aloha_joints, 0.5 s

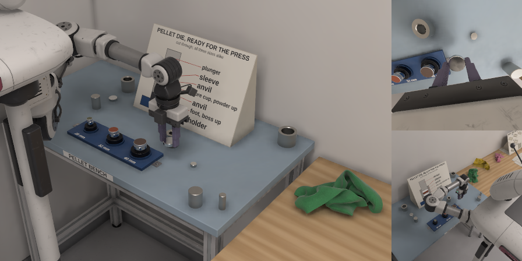R joints -40 100 85 129 81 88 91, 577 -155 91, 2 0 -100, 0 -100 0, 38. Torso joints 631. Base. Camera -449 -1058 992, 66 52 -54, 62 -79 0
[-0.705, 1.737, 1.492, 2.259, 1.411, 1.530, 1.587, 0.35, 0.631, 0.000, 0.000, 0.000]

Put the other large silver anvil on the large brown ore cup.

[-1.023, 1.704, 1.476, 2.417, 1.419, 1.538, 1.746, 0.28, 0.631, 0.000, 0.000, 0.000]
